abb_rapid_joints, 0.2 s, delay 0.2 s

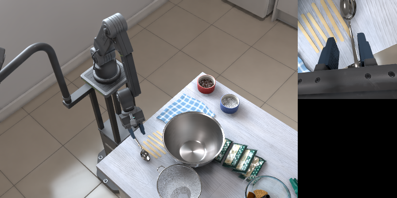R joints 10 26 144 12 -23 -2, 319 -120 80, 51 -17 -84, -35 -94 -2, 36. Camera 1094 -723 1555, -46 41 -79, 72 69 -6
MoveAbsJ [10.2,25.6,144.4,11.6,-22.9,-1.6], vmax, fine, tool0;
g_MoveTo 36.0;

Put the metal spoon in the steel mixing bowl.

MoveAbsJ [11.1,31.5,143.8,10.6,-28.3,-1.3], vmax, fine, tool0;
